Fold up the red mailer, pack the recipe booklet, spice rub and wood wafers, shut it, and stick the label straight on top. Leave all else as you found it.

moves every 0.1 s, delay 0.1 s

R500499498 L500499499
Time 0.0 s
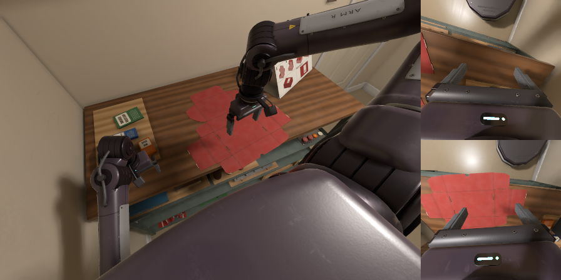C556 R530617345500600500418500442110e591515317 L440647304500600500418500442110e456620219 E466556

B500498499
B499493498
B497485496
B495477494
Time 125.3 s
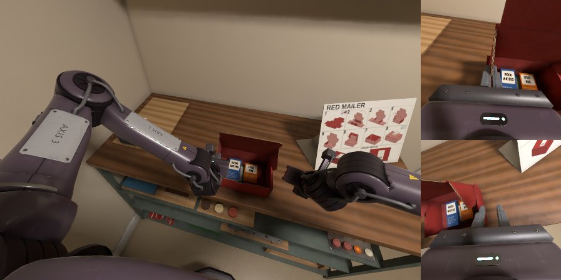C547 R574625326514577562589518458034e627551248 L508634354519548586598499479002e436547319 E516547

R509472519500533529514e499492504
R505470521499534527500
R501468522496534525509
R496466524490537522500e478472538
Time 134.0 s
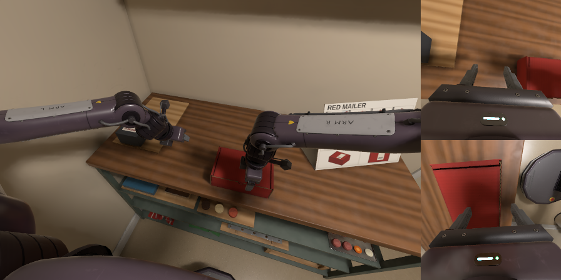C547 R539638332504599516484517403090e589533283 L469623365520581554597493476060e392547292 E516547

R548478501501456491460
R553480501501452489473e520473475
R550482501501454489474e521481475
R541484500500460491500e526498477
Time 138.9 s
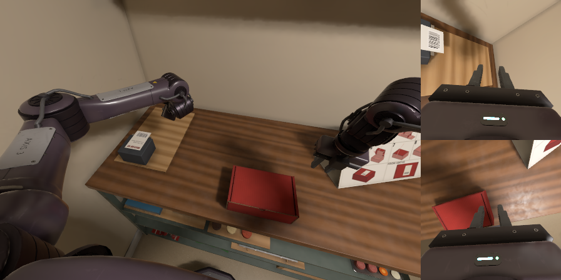C547 R589613325503598517592504461030e620522249 L449610404449548572529431567036e422556314 E516547

R500498497 L494501496507488495500
L495502497506488495500
L495503498506488495500e514526499
L493507497510483493500e516542493
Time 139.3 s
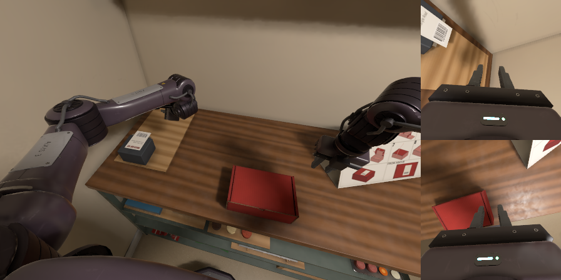C547 R589613325503598518592504461030e620522250 L446611404439545566508422561036e428561316 E516547

L487514494514474492500e522544493
L487521486518469494500e523538491
L488528475520466497500
L491532466520467500500
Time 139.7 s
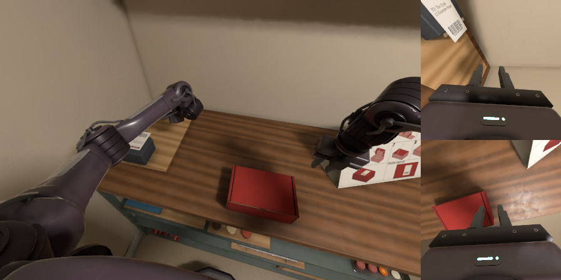C547 R589613325503598517592504461030e620522249 L442617402423540549481411542036e436580312 E516547

L493533462519471502500
L495524471513481502500
L497509486505492501500
L499500496
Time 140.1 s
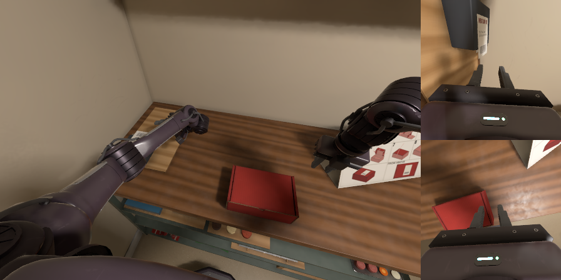C547 R589613325503598517592504461030e620522249 L439630388407529522472404507036e444588309 E516547

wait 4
L499499498
hold
hold
L491518500501500507500
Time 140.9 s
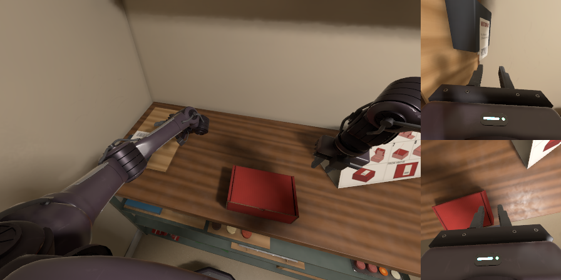C547 R589613325503598517592504461030e620522249 L439631388406529521472404506036e444588309 E516547

L481534503503500514500
L477525505504500512500
L481510505503501506500
L480505503501501502500
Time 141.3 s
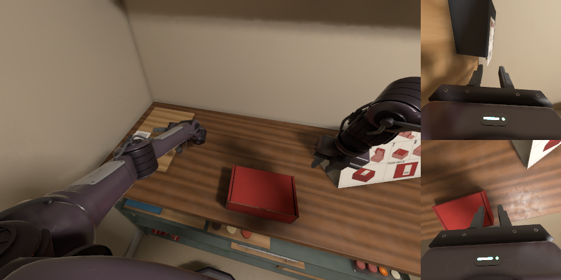C547 R589613325503598517592504461030e620522249 L432641389403514521486401503036e454586310 E516547

L478503502e495502499
L476502502
L476502502
L480501502
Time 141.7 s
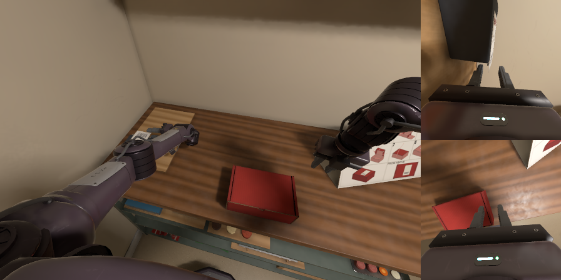C547 R589613325503598518592504461030e620522249 L423643392403512521488401502036e452587310 E516547

L484500502500500500464
L491499500
hold
hold
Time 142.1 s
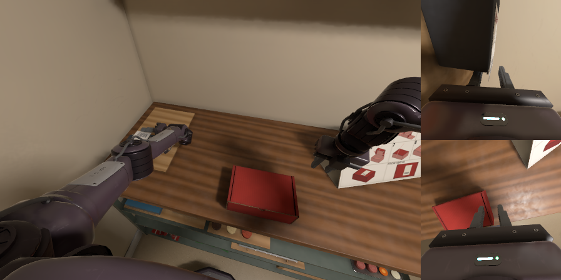C547 R589613325503598517592504461030e620522249 L417644393403512521488401503036e451587310 E516547

hold
hold
L499498497
hold
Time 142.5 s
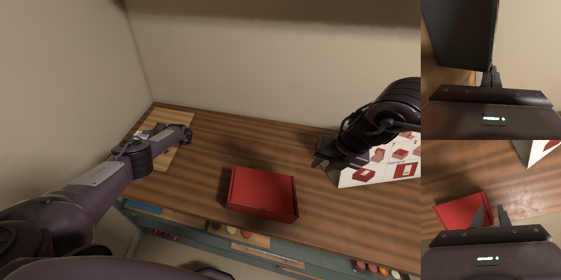C547 R589613325503598517592504461030e620522250 L417644393403512521488401503001e450587310 E516547

hold
hold
hold
L499496498
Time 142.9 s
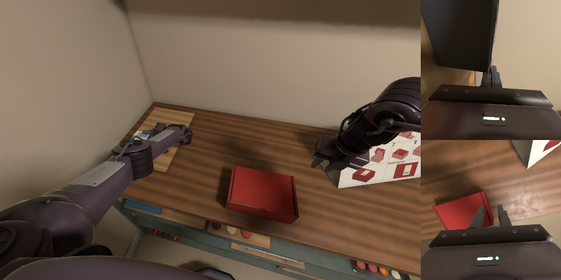C547 R589613325503598517592504461030e620522249 L417644393403511521489401502000e451587310 E516547

L499493499
L500488499
L500485499
L499477500501500501500
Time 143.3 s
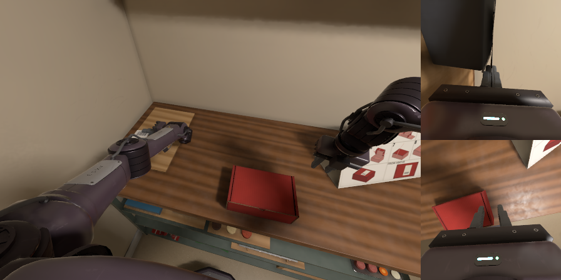C547 R589613325503598517592504461030e620522249 L417641394403512522488401503000e448586311 E516547

L500471501501500502500
L501469502500500502500
L505472505500504501500
L518479516499516495500e482487504
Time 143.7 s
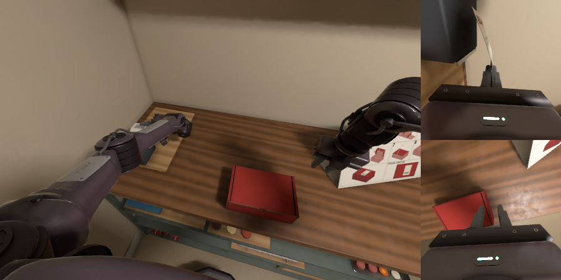C547 R589613325503598517592504461030e620522249 L417631396403510522490400502000e442582312 E516547

L532485525498529490500e472481503
L543489523496534488500
L550493518495535489500
L557495513495535490500
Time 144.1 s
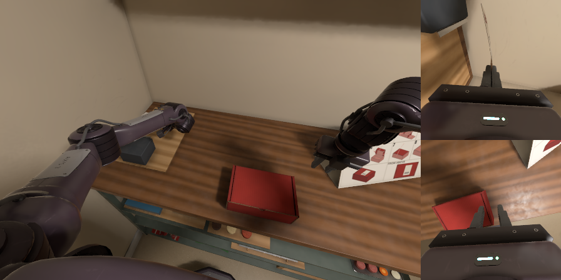C547 R589613325503598517592504461030e620522249 L430623405420522555480403511000e429574313 E516547

L561496508494534491500
L563497500494533492500
L564497494495532494500e494466501
L564496489496531494500e499468501
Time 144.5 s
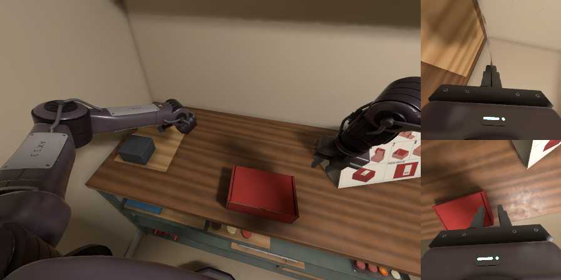C547 R589613325503598517592504461030e620522249 L456622410461537584477407530000e420558313 E516547

L565495485497531494500e501473501
L563496481499530495500e499486499
L561495479500529495500e495501498
L559495475500529495500e494508498
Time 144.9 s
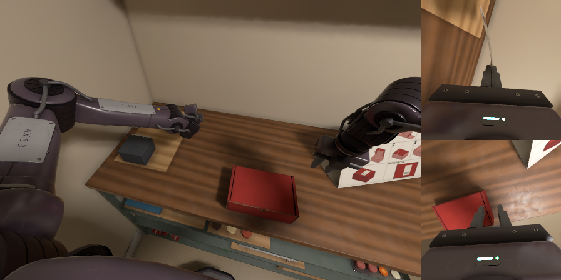C547 R589613325503598517592504461030e620522250 L484621404505542591487410543000e419547313 E516547

L558494470501528494500e497507500
L556494466501528494500e499512500
R500500499 L553495463501528493500e501512501
L550494460502527492500e505508502
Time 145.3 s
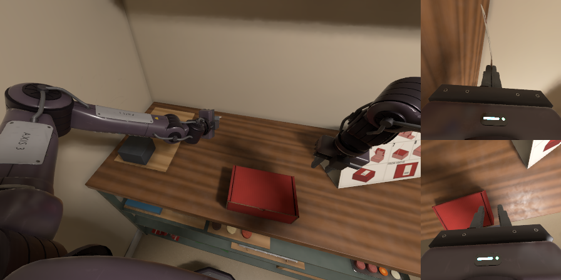C547 R589613325503598517592504461030e620522250 L510619392545541580499411546000e416550312 E516547

L549494456502527491500e511506505
L545495453501527490500
L541495449501527490500
L537496446500527489500
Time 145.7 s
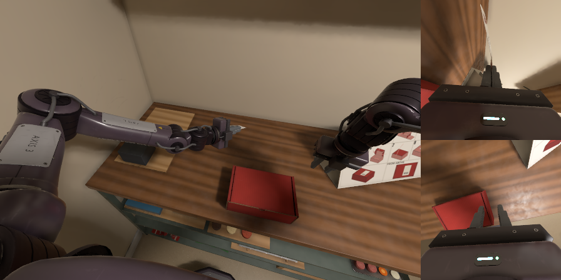C547 R589614325503598517592504461030e620522250 L532618373577532555506410544000e418554313 E516547

R497499500 L532496443498527489500e509519502
R480499507499497499500 L526497440497528488500
R459500516498493499500 L520497439496528487500
R443501522498491498500 L512500438494529487500
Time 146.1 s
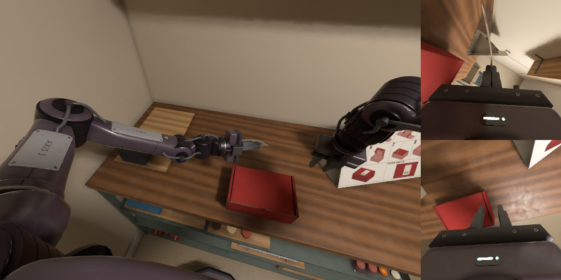C547 R586613327503598517592504462030e617521253 L547616348597518518509410543000e421560314 E516547

R437502524498490498500e457495546 L505503440492528489500e517520502
R441501522498490499500 L501502461494518493500e513514501
R452500517498492499500 L500500485498507497500e507508500
R473500509 Le504501501
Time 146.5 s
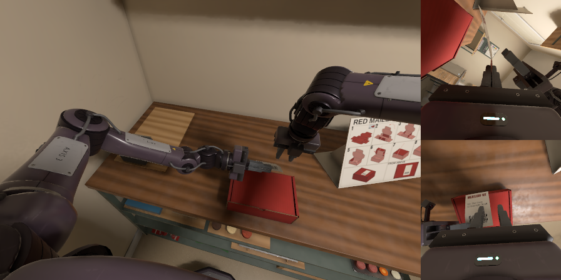C547 R561614336504599514597500476030e601519270 L551617325598502480512413548000e427567314 E516547

R492499502
R501499498501500501500
hold
hold
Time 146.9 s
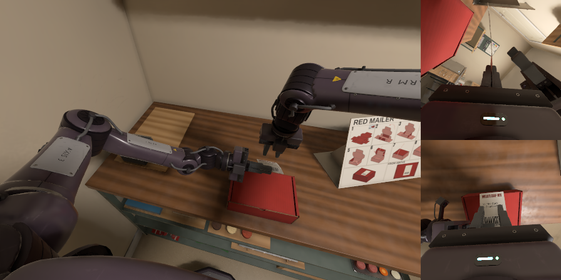C547 R553614339503599513598499479030e595519275 L552617324598501479512413548000e427567314 E516547

hold
hold
hold
R500499499 L500500500
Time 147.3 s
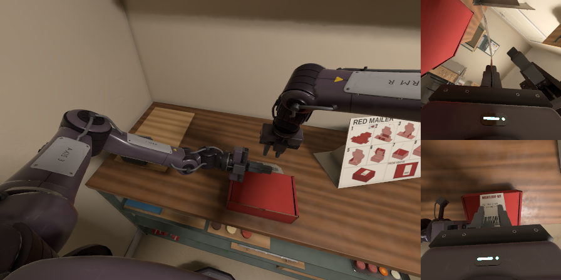C547 R553614339503599513598500479030e595519274 L552617324598501479512413548000e427567314 E516547

hold
hold
hold
R499509498498500500500 L499508495
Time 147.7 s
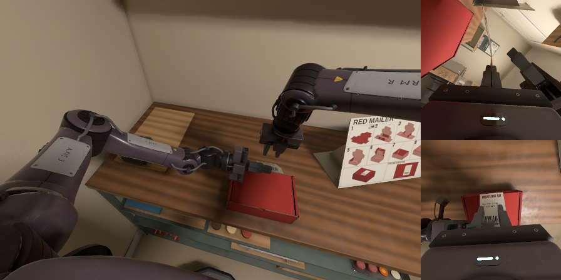C547 R553614339503599513598500479030e595519274 L551617325598501479512413548000e427567314 E516547

R499519496495500501500 L498516492
R500526496493500502500 L498518491
R500528496493500502500 L499515492
R499530495493500502500 L499513492
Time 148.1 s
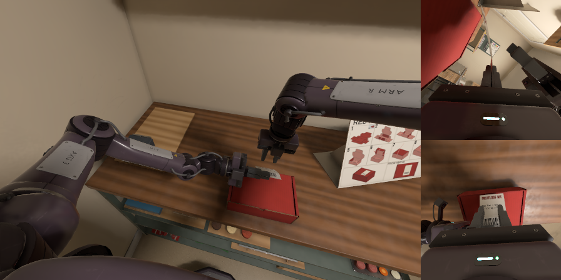C547 R553623338501600505598500480030e594524278 L551624322598501479512413548000e428571314 E516547

R499529495493500501500 L499510493
R500528495495500501500 L499507494
R500526496497500501500 L499505496
R500524498
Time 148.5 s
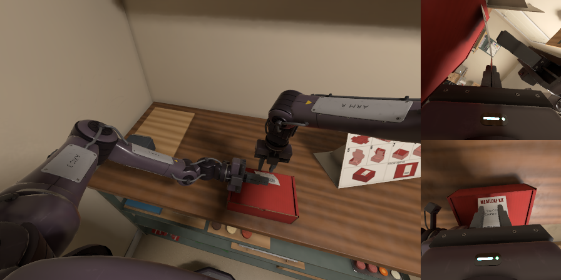C547 R553636336500600496598499479030e590532282 L551628320598501479512413548000e429574313 E516547

R500521499
R501516499
R501512498
R500510498
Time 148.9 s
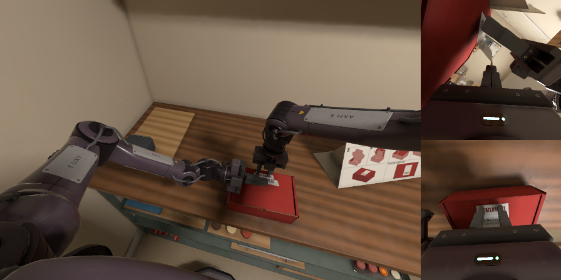C547 R553644337499600495598500480030e589537284 L550629320598502479512413548000e429574313 E516547

R500510497 L501495498501500499510
R501510497 L500493499501500499508
L500491499501500499512
R501510498 L500489499
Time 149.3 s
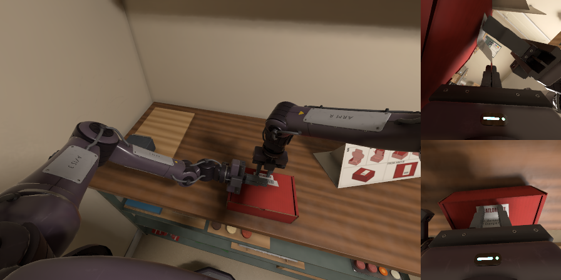C547 R553644337499600495598500480030e589538285 L550630320598502479512413548002e429575313 E516547

L499494499
L497499500
L492500502
L485500504
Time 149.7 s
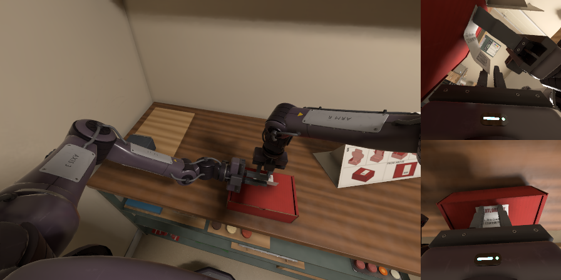C547 R553645337499600496598500480030e589539285 L549627320598502479512413548013e428573314 E516547

L479500505
L473501507
L469501507500500500503
L465503507
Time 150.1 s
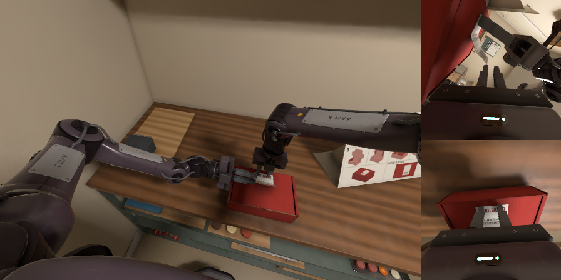C547 R553645337500600496598500480030e589539285 L539627323598502479512413547013e422572312 E516547

L464506502502497501494e473497487
L480513480508486504500e467502480
R500506498 L500519457515476507485e471512477
L512520451519472509500
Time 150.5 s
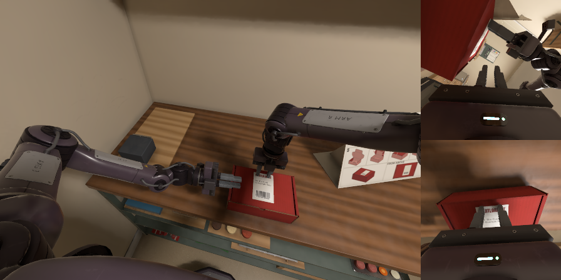C547 R554645337500600496598499480030e589539285 L528632318600507494509409541009e410571305 E516547

L518518458519470510500
L528515468519469510500
L535514476518470510500
L530514483512478508500
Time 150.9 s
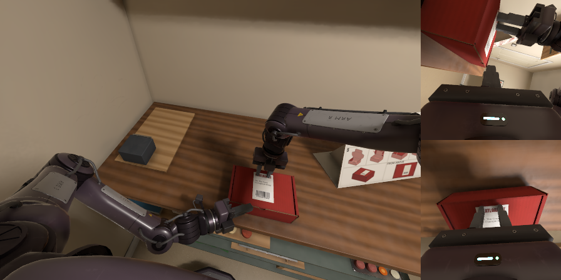C547 R554645338500600496598499480030e589539285 L538639302590517541510402517000e413588299 E516547

L520516491507486505500
L511518501504493502500e524520489
L504520506e513507497
L502514508
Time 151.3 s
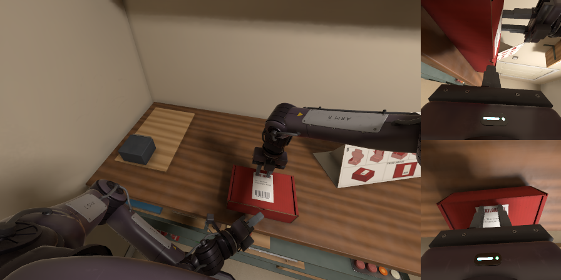C547 R553645338500600496598500480030e589539286 L545647300579518558515402510000e430607292 E516547

L502507507
R499506495501500500500
R498506492502500499500 L500500501
R497506487503500499500
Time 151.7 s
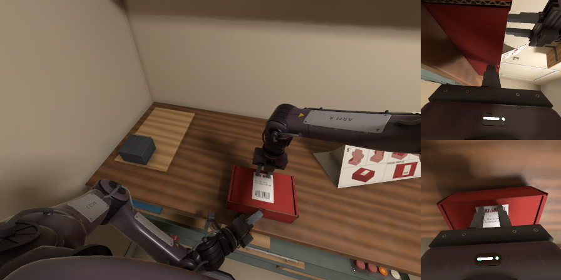C547 R553645337500600498598500479030e589539285 L546650302579518558514402510000e431607291 E516547

R496506482503499499500
R495506477503499499500
R495505474503500499500e509497494
R495505474503500499500
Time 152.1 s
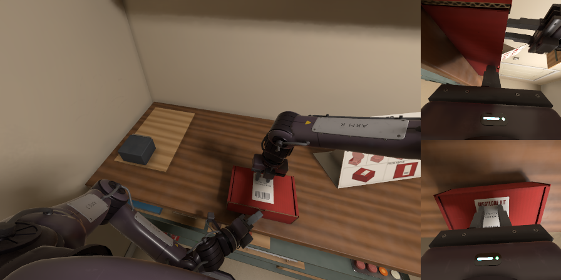C547 R552645331501600506598500480030e594537282 L546650301579518558514402510000e431607291 E516547

R494504473503500499500
R495504473503500499500
R495504475502500499500
R496504477501500499500
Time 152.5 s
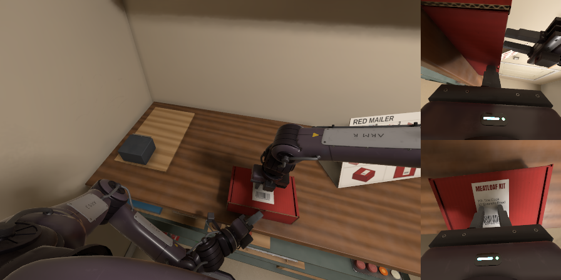C547 R550645322503599513598500479030e599535279 L546650301580518558515402510000e431607291 E516547

R497503480500499500500
R497503484
R498503488
R499503492
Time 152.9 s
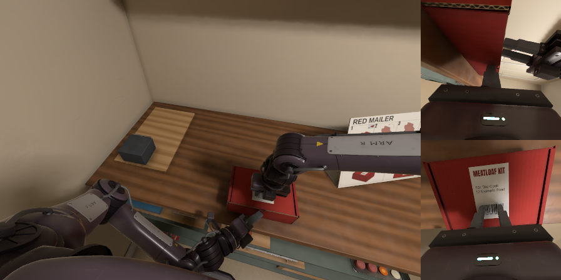C547 R549645316503599515598500480030e601535278 L546650301580518558515402510000e431607291 E516547

R499503494
hold
hold
R500495497 L498497495
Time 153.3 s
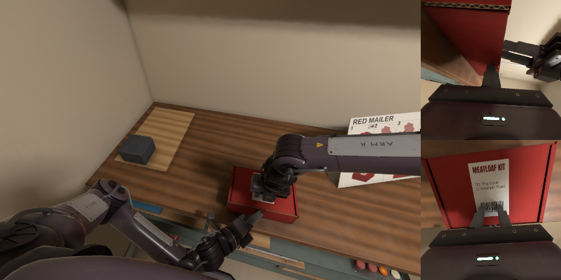C547 R548645315503599514598500480030e601535278 L546650301579518558514402510000e431607291 E516547

R501485497499500500506 L495495491500500500510
R506474500502500499500 L490491491499500500507
R514467500504500499525e513480483 L483486495497500500526
R530458501508500498500e523475469 L470479502493500501500
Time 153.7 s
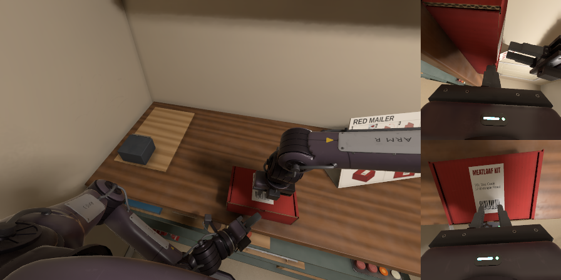C547 R550638315504599515598499480032e602531275 L542647298579519558514402512000e429606290 E516547

R544454502511500497530e531476456 L459473507489500503540
R545457502511500498500 L451469509486500504540
R538465501509500498500 L449467510484500503540e437435499
R522480500506500498500 L454470509486500502540
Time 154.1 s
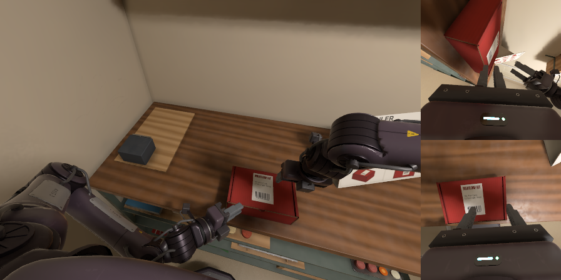C547 R568619316506595530598500480070e616522257 L523635302578532553519406529019e409591294 E516547

L463477507489500502540
L479488503493500502529
R499500500
L500499500
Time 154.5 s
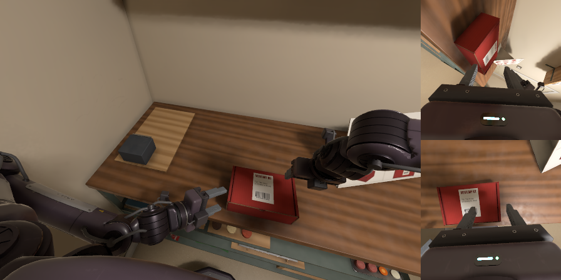C547 R572616317507594534598500480070e620521251 L511627304577541549521412543068e390569286 E516547

hold
hold
L500500498
hold
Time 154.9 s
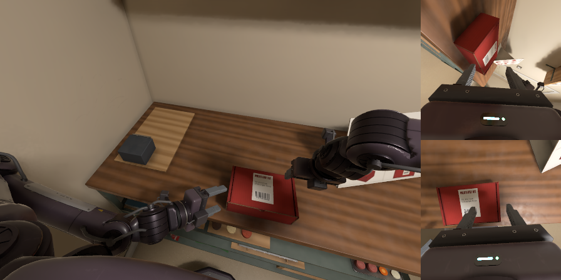C547 R572616317507594533598500480070e619521251 L511627304577542548521412542070e389568286 E516547

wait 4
R500499499
hold
hold
L501500499
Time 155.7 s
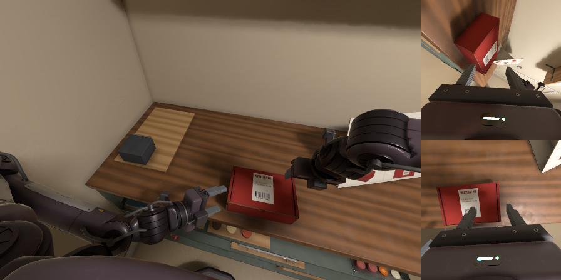C547 R572616317507594533598500480070e619521251 L511627304577542548521412542070e389568286 E516547

hold
hold
hold
hold
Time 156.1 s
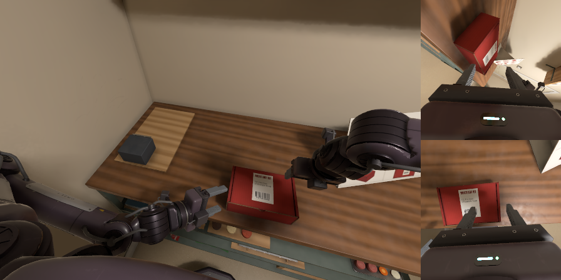C547 R572616317507594533598500480070e619521251 L511627304577542548521412542070e389569286 E516547

hold
hold
hold
hold
